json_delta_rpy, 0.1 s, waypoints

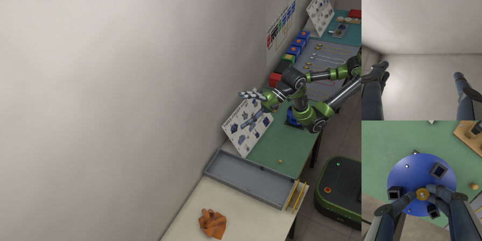R 475 12 914, 1 -2 -100, 60 -80 2, 17, tips 0 -18 145, 12 17 146, -12 16 146. L 451 812 1694, 55 83 12, -4 17 -98, 126, tips 0 75 145, 12 -74 147, -12 -74 146. Base. Camera 33 1551 2592, 50 -48 -72, -81 -55 -20

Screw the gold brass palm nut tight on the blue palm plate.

{"right": {"position": {"x": 1.2, "y": 0.4, "z": -0.2}, "rotation": {"roll": 0.7, "pitch": 0.1, "yaw": -50.0}, "grip": 0.02, "thumb": {"thumb_x": 0.0, "thumb_y": 14.0, "thumb_z": -5.2}, "index": {"index_x": 0.0, "index_y": -6.2, "index_z": -2.4}, "middle": {"middle_x": 0.0, "middle_y": -9.9, "middle_z": -3.6}}, "left": {"position": {"x": 0.3, "y": -0.1, "z": 0.0}, "index": {"index_x": 0.0, "index_y": -0.5, "index_z": -0.2}, "middle": {"middle_x": 0.0, "middle_y": -1.0, "middle_z": 0.0}}, "base": {"forward": 0.0, "left": 0.1, "turn_left": 0.0}}
